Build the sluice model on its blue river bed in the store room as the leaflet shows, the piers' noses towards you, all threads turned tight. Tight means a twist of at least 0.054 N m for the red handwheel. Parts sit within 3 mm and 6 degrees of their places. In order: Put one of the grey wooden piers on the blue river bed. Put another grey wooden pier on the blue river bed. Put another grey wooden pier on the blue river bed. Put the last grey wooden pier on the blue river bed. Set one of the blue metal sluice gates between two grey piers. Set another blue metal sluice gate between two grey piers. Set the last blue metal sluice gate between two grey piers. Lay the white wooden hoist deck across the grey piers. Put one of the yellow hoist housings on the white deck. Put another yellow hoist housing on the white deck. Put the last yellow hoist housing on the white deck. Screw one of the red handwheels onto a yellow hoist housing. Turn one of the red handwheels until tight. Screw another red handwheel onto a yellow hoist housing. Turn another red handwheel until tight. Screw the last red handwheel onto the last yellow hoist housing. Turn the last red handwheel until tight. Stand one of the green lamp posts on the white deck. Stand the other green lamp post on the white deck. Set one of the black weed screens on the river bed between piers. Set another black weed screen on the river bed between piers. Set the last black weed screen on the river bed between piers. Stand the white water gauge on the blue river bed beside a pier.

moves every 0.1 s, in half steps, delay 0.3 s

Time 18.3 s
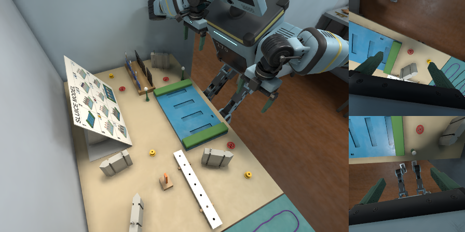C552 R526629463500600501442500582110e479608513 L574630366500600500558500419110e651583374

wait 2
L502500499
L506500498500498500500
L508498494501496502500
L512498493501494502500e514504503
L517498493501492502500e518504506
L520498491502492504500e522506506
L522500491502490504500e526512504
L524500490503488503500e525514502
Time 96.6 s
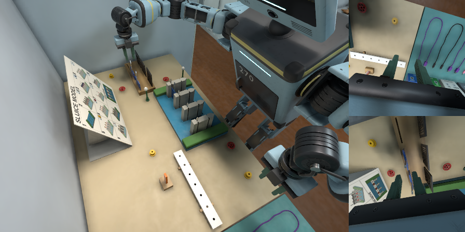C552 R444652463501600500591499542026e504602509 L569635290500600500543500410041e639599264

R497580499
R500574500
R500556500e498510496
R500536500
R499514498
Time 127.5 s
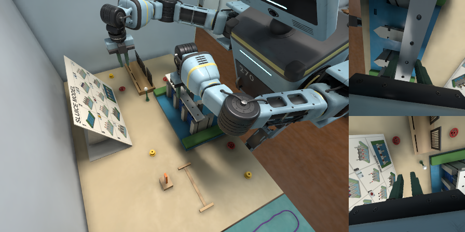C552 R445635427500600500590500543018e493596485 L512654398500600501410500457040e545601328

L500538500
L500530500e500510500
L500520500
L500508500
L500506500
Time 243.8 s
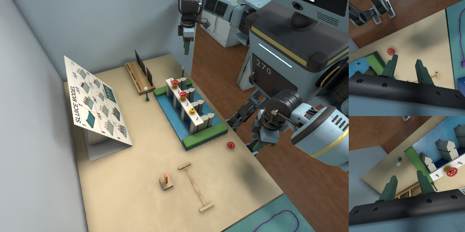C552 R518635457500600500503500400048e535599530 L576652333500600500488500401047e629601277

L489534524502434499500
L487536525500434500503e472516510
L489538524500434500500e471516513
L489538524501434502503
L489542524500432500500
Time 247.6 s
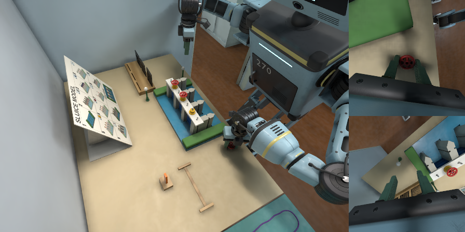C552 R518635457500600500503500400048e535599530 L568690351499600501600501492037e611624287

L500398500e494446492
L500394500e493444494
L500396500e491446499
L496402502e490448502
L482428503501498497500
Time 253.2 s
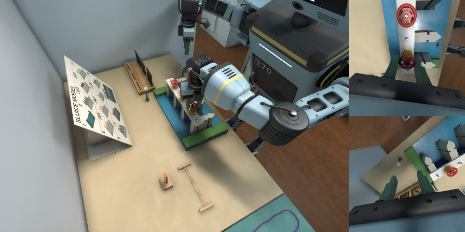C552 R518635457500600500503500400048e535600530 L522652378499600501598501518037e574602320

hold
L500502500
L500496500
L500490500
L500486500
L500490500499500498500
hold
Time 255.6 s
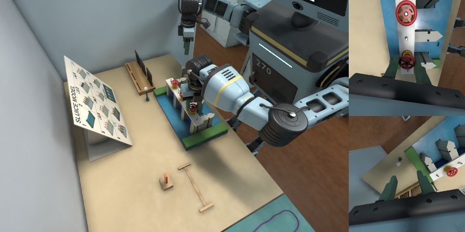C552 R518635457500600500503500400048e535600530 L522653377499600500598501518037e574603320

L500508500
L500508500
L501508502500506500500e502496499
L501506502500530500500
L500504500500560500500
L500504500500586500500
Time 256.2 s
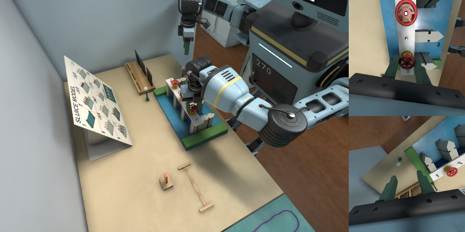C552 R518635457500600500503500400048e535600530 L522654377499600500598500518037e574604320

L500504500500602500500e501498497
L500504500500610500500
L498502501500610500500
L498502501500610500500e500498500
L498502501502610499500
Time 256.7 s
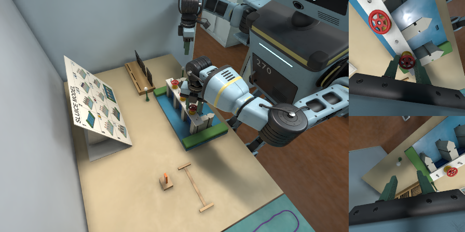C552 R518635457500600500503500400048e535599530 L522655378499600500591501458037e574603320

L500502500502610499500
L501502502500610500500e500498500
L501502502500610500500
L501502502500610500500
L500502500500610500500e500498500
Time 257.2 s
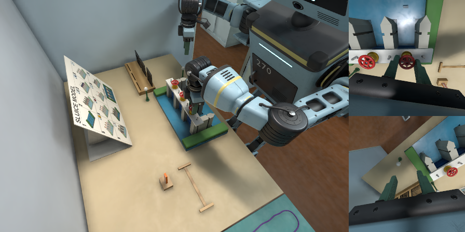C552 R518635457500600500503500400048e535599530 L522655378500600500508500400037e574603321

L500502500500608500500
L502502499500610500500
L502502499500610500500e498498501
L502502499499608498500
L502502499499610498500
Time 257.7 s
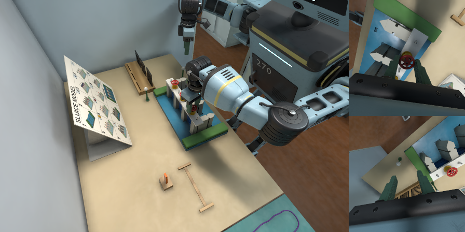C552 R518635457500600500503500400048e535599530 L522655378499600500418499443037e574602321

L502502499500610500500e500498500
L502502499500610500500
L502502499499610498500
L501500497499608498500e500498500
L501500497500608500500
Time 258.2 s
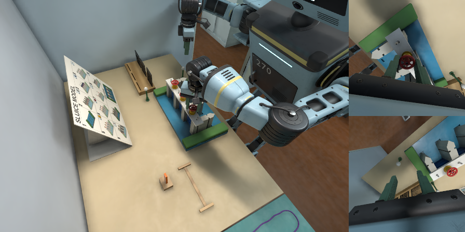C552 R518635457500600500503500400048e535599530 L522655378499600501410499543037e575602320

L501500497500610500500
L499500498498610501500e500496500
L499500498498606501500
L500500500500594500500
L500500500500574500500
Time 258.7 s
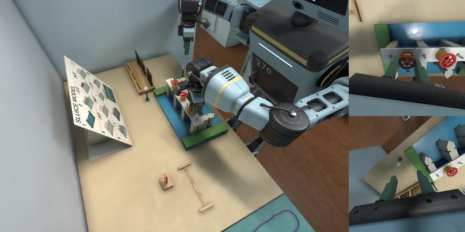C552 R518635457500600500503500400048e535599530 L522655378499600501492499600037e575602320

L499500498500542500500
L500500500500514500515
L500500500500502500511
hold
hold
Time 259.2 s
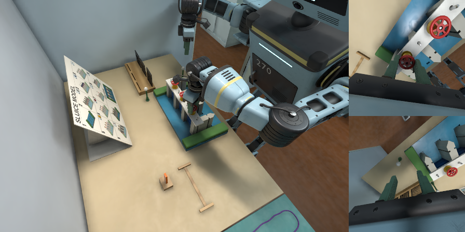C552 R518635457500600500503500400048e535599530 L522655378500600501563500578037e575603320

hold
hold
L500500500500468500500e500492500
L500500500500434500500
L500500500500412500500
L500502500500396500500
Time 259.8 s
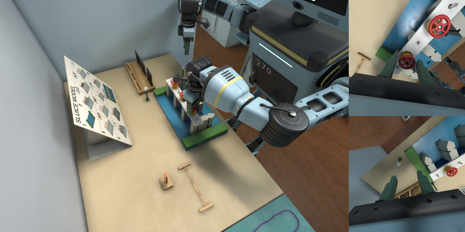C552 R518635457500600500503500400048e535599530 L522655378500600501561500579048e575603320

L500500500500390500500e500498500
L500500500500388500500
L500500500500388500500
L500500500500388500500e500498500
L498500501500388500500
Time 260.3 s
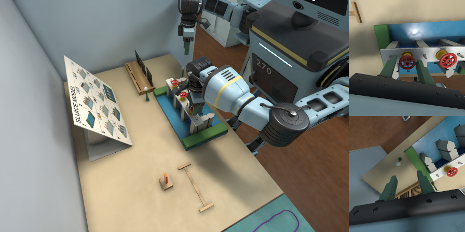C552 R518635457500600500503500400048e535599530 L522655378499600501473499596048e575602320

L500500500500388500500
L500500500500388500500e500500500
L500500500500386500500
L500500500500388500500
L500500500502388499500e500498500
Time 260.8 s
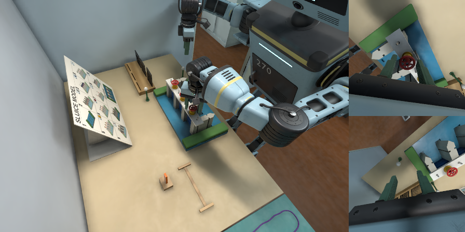C552 R518635457500600500503500400048e535599530 L522655378499600500402499522048e575603320

L500500500502390499500
L500500500500388500500
L500500500500386500500e498500501
L500500500500388500500
L500500500500388500500
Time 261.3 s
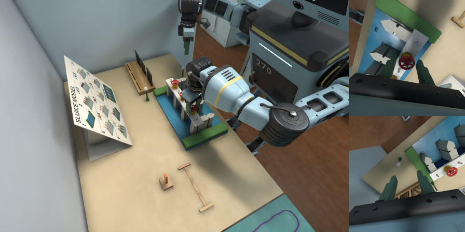C552 R518635457500600500503500400048e535599530 L522655378499600501434500425048e575602320

L500500500500388500500e499498503
L500500500502388499500
L498500501502388499500
L500502500500388500500e500500500
L500500500500390500500
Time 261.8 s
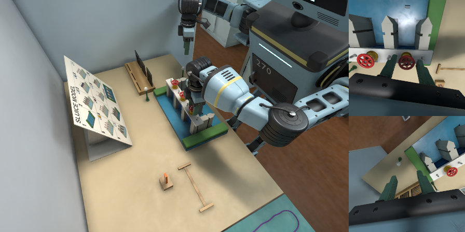C552 R518635457500600500503500400048e535599530 L522655378499600500535500406048e574603320

L500498500500404500500
L500500500500424500497
L500500500500458500500
hold
L500500500500498500497
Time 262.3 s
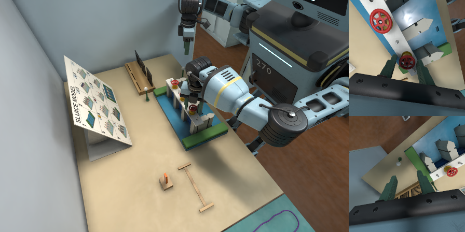C552 R518635457500600500503500400048e535599530 L522655378499600501597501477048e575603320

hold
L500502500500500500497
hold
L500500500500502500497
hold
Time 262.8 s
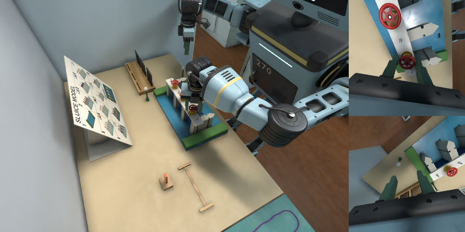C552 R518635457500600500503500400048e535599530 L522655378499600501599501489039e574604320

L500500500500500500497
hold
hold
L500500500500504500500
L500500500500528500500
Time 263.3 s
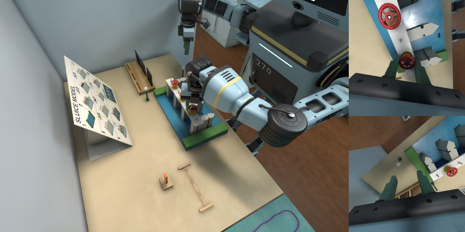C552 R518635457500600500503500400048e535599530 L522655378499600501599501489036e574604320

L500500500500558500500e500492500
L500500500500582500500
L500500500500598500500
L500500500500606500500
L500500500500606500500e500494500
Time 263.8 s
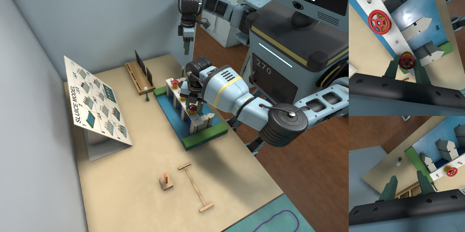C552 R518635457500600500503500400048e535599530 L522655378499600501591501459036e575603320

L500500500500604500500
L500500500500606500500
L500500500500606500500
L500500500500606500500e500494500
L500500500500606500500
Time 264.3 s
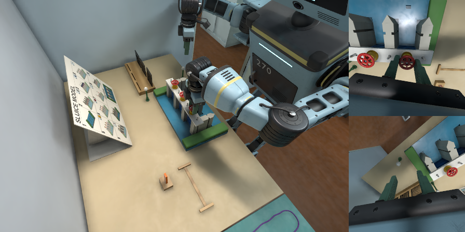C552 R518635457500600500503500400048e535599530 L522655378499600501515501401036e575603320

L500500500498606501500
L500500500498606501500
L500500500500606500500e500496500
L500500500500604500500
L500500500500604500500
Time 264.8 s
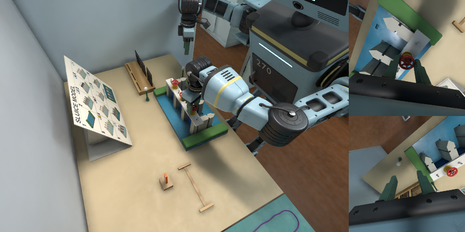C552 R518635457500600500503500400048e535599530 L522655378499600500424500435036e574603320

L500500500500606500500e500496500
L500500500500608500500
L500500500500606500500
L500500500500604500500
L500500500500606500500e501494497
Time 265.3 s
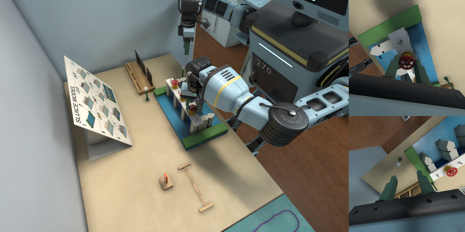C552 R518635457500600500503500400048e535599530 L522655378500600501404500529036e574602320

L500500500500604500500
L500500500500590500500
L500500500501570502500
L500500500501540502500
L500500500500514500512
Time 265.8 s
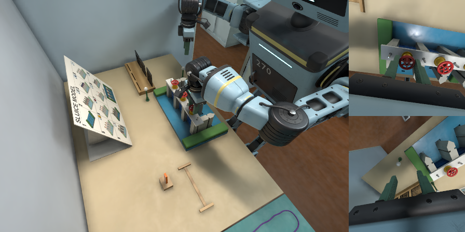C552 R518635457500600500503500400048e535600530 L522655378500600500472500596036e574602320

hold
hold
hold
hold
hold
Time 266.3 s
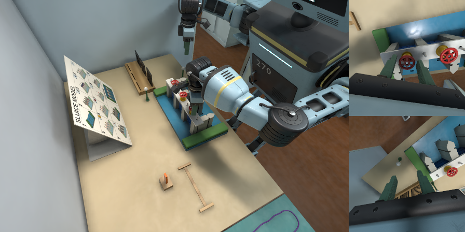C552 R518635457500600500503500400048e535600530 L522655378499600500497500600048e574603320

L500500500500470500500e500494500
L500500500500438500500
L500500500500416500500
L500500500500402500500
L500500500500396500500e500496500
L500500500500396500500
L500498500500394500500
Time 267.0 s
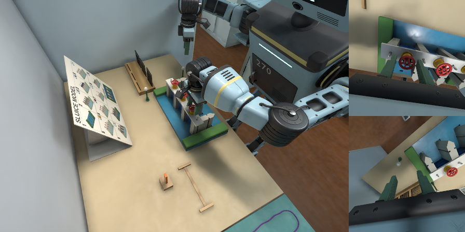C552 R518635457500600500503500400048e535600530 L522655378499600500449499586048e574602320

L500500500500394500500
L500500500500396500500e500498500
L500500500500394500500
L500500500500394500500
L500502500500394500500e502500499
